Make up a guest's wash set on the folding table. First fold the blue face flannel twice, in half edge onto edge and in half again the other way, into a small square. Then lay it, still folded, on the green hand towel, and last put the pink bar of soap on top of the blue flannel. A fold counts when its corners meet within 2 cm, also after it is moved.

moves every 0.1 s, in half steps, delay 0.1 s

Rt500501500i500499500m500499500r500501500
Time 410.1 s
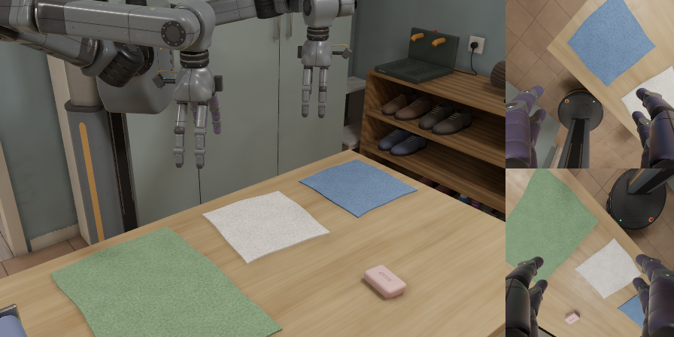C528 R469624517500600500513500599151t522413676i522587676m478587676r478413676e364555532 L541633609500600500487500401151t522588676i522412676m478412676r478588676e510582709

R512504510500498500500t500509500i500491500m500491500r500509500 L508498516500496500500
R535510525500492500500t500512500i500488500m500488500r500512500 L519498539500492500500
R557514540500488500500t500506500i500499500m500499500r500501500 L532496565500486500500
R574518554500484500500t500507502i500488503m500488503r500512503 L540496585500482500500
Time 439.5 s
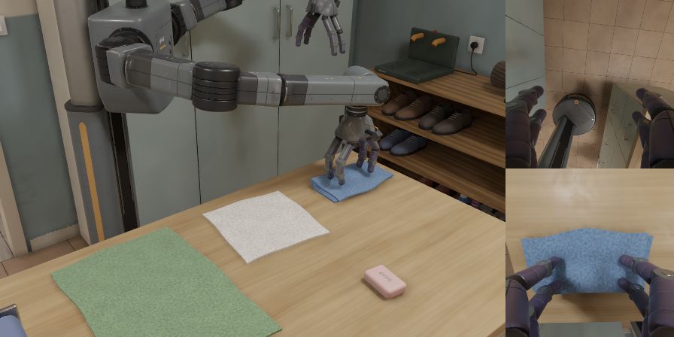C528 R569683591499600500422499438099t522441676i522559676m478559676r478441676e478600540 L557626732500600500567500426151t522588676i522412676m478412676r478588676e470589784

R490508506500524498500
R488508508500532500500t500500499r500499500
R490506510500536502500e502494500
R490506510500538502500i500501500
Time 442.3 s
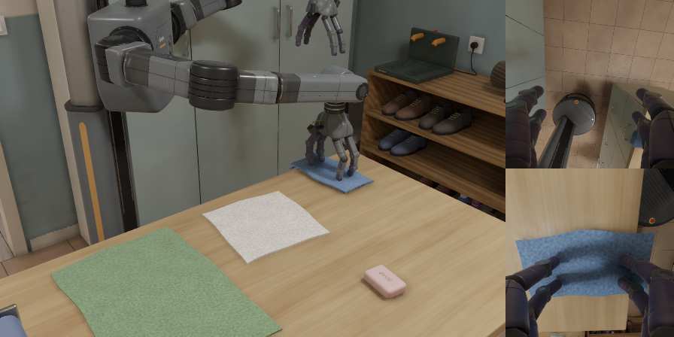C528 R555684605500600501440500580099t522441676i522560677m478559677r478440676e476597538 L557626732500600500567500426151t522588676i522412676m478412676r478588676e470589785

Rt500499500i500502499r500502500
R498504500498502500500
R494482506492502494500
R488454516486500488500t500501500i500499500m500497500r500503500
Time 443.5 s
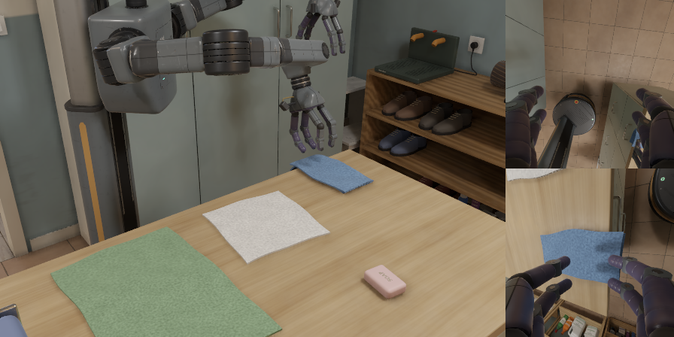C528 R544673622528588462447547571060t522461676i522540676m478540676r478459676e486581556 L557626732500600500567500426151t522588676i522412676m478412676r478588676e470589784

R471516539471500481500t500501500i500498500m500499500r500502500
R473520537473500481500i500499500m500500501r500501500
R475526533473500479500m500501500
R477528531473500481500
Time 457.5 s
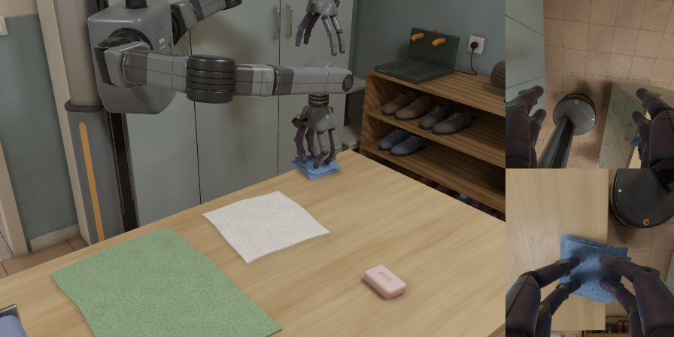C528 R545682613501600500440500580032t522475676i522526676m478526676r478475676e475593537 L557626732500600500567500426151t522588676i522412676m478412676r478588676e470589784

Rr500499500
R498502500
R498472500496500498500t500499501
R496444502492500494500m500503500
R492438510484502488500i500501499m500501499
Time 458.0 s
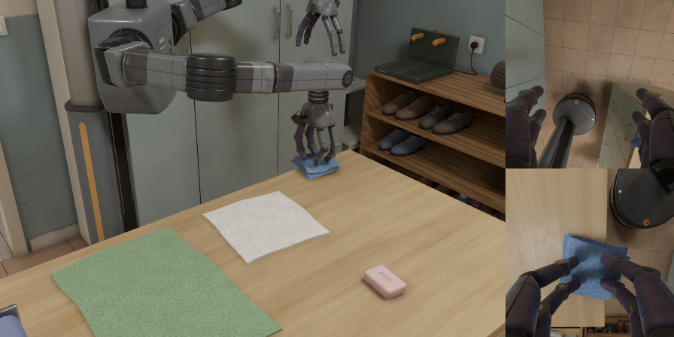C528 R545678613502600498440503580035t522474676i522528677m478528677r478474676e475592537 L557626732500600500567500426151t522588676i522412676m478412676r478588676e470589784

R488450516476502483500t500496500i500502499m500502499r500496500
R485474522473500481500t500488499i500509499m500510499r500488500
R485492524473500481500t500483500i500515500m500515500r500483500
R485500524471500481500
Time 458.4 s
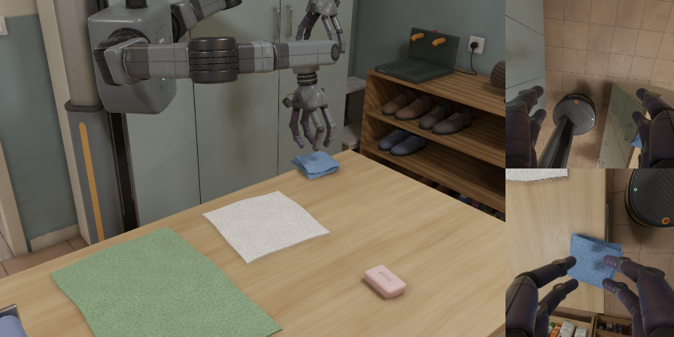C528 R542669617516596478443527577055t522462676i522537676m478536676r478464676e478582543 L557626732500600500567500426151t522588676i522412676m478412676r478588676e470589784

R485502524471500481500t500494500
R483504524473500479500m500503500
R483502524473500479500
R483506522473500481500
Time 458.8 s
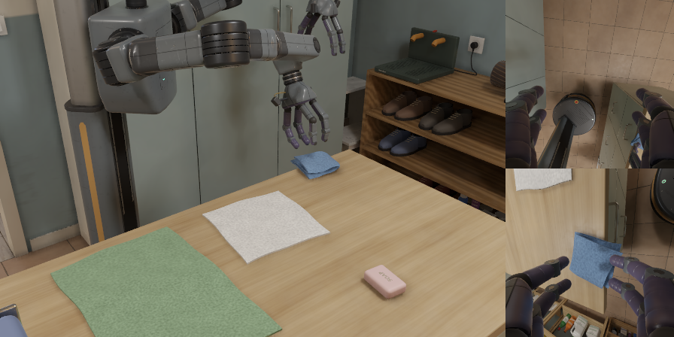C528 R539669622531586459449551569068t522457676i522544676m478543676r478457676e484577555 L557626732500600500567500426151t522588676i522412676m478412676r478588676e470589784

R485508522473500481500
R485514522473500481500
R483520524473500481500
R483526522471500481500
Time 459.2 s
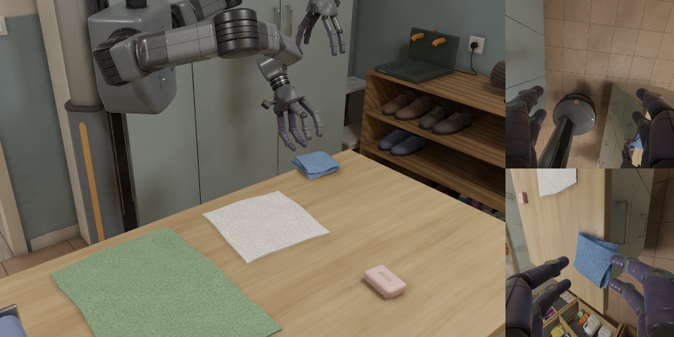C528 R536672626542571443458571557068t522457676i522544676m478543676r478457676e490576572 L557626732500600500567500426151t522588676i522412676m478412676r478588676e470589784

R483530522473500479500
R483532522473500479500
R485532520475500481500
R486526516480500485500
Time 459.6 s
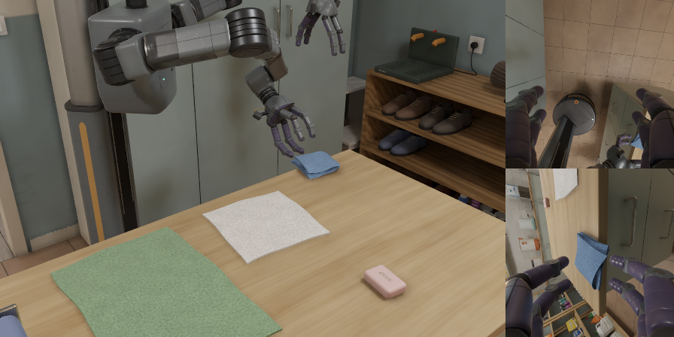C528 R533678631551550430470587540068t522457676i522544676m478543676r478457676e495582591 L557626732500600500567500426151t522588676i522412676m478412676r478588676e470589784

R488518512486500488500
R494508506492498494500
hold
hold
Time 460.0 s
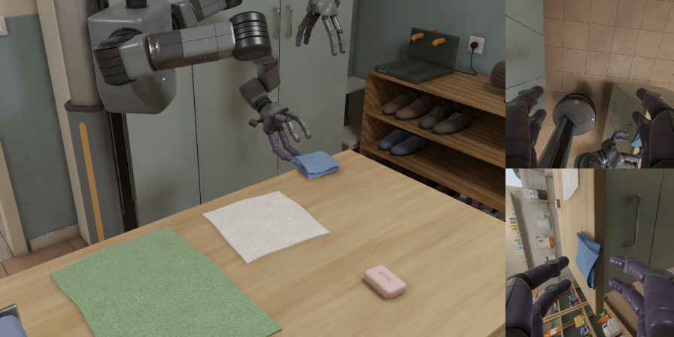C528 R532680632554542427475591534068t522457676i522544676m478543676r478457676e495585598 L557626732500600500567500426151t522588676i522412676m478412676r478588676e470589784

hold
R502516492
R506532486
R507538480
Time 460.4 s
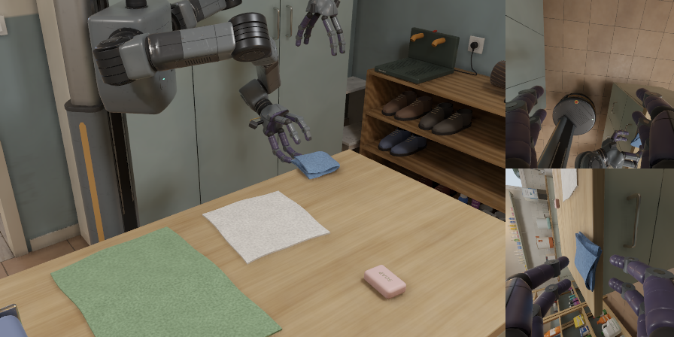C528 R532684631554542427475591534068t522457676i522544676m478543676r478457676e495587598 L557626732500600500567500426151t522588676i522412676m478412676r478588676e470589784

R509536478
R513528472
R517518470
R519508469
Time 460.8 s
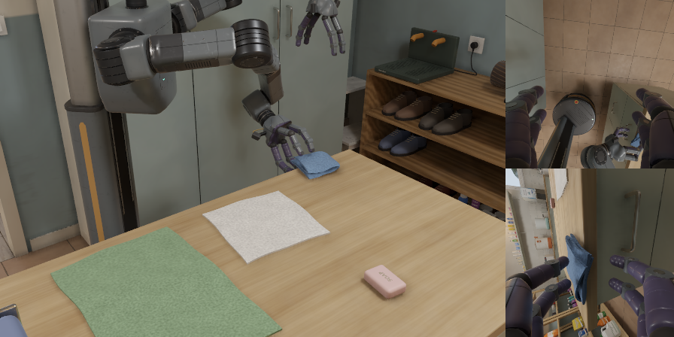C528 R535689626554542427475591534068t522457676i522544676m478543676r478457676e496589596 L557626732500600500567500426151t522588676i522412676m478412676r478588676e470589784

R517500474t500504500i500495500m500496500r500504500
R510496486t500505500m500495500r500505500
R502494496t500505500i500495500m500495500r500505500
R498494502t500505500i500495500m500495500r500505500
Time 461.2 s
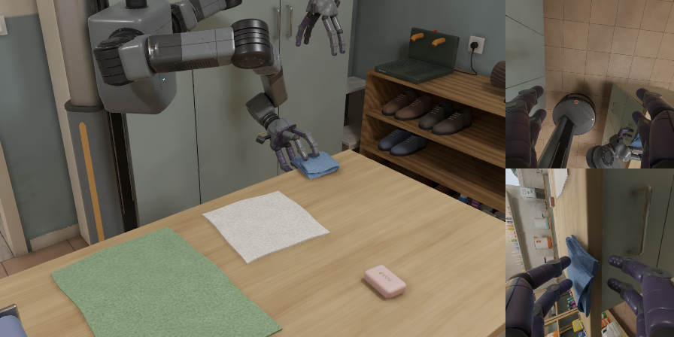C528 R538690621554542428474591534060t522460676i522540676m478540676r478460676e496588593 L557626732500600500567500426151t522588676i522412676m478412676r478588676e470589784

R498494502t500505500i500494500m500495500r500505500
R498496502t500505500i500494500m500495500r500505500
R498496502t500506500i500494500m500495500r500505500
R498494502t500505500i500494500m500495500r500505500
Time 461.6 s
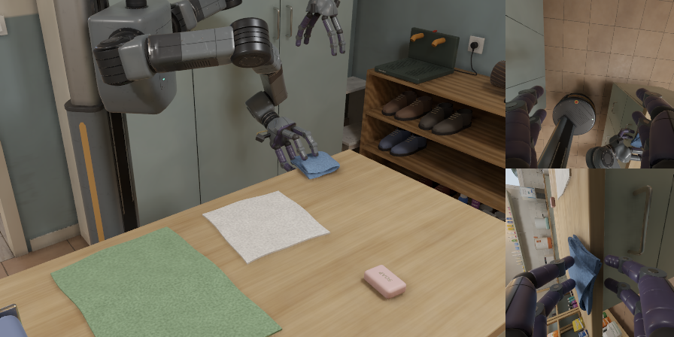C528 R537689622554542427475591534046t522468676i522533676m478534676r478466676e496588593 L557626732500600500567500426151t522588676i522412676m478412676r478588676e470589784

R498494502t500505500i500494500m500495500r500505500
Rt500505500i500494500m500495500r500505500
R500496500t500505500i500494500m500495500r500505500
R500496500t500505500i500494500m500495500r500505500
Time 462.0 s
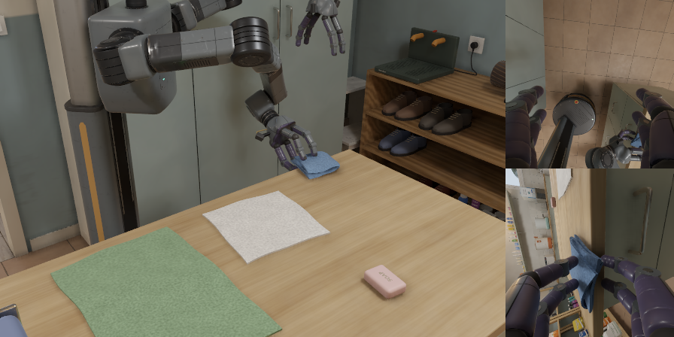C528 R537688622554542427475591534032t522474676i522525676m478528676r478472676e496587593 L557626732500600500567500426151t522588676i522412676m478412676r478588676e470589784

R498496502t500505500i500494500m500495500r500505500
Rt500505500i500494500m500495500r500505500
R500494500t500506500i500494500m500495500r500505500
R500478498506500504500t500506500i500494500m500495500r500505500
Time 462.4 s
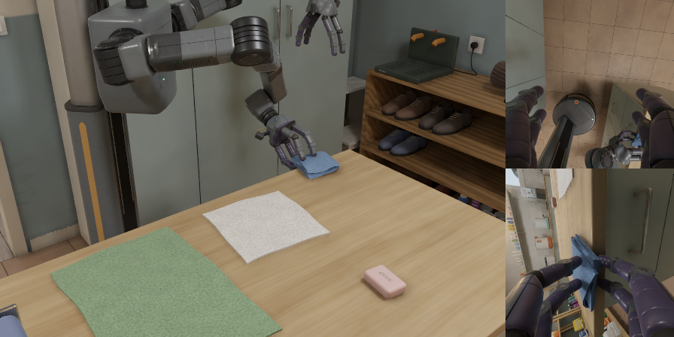C528 R537687622554542427475591534020t522480676i522519677m478522676r478478676e496587592 L557626732500600500567500426151t522588676i522412676m478412676r478588676e470589784

R502456494512500508500t500506500i500493500m500495500r500505500
R504434484516502512500t500507499i500493499m500495500r500505500
R503422472518502515500t500507499i500493499m500495500r500505500e474434417
R505420460520500515500t500508499i500496499m500495500r500506500e463434405
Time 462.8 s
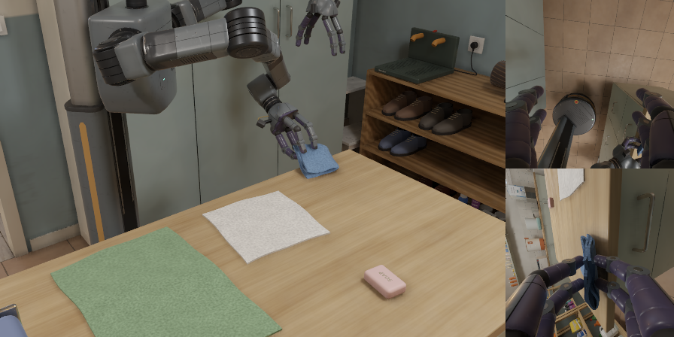C528 R538674619550555433467584544012t522484677i522515677m478517676r478482676e492575579 L557626732500600500567500426151t522588676i522412676m478412676r478588676e470589784

R505424454520500515500t500502499i500497499m500494500r500506500
R505432450516500514500m500493499r500507499
R505442452514500512500m500492499r500508499
R503466470m500496499r500505499
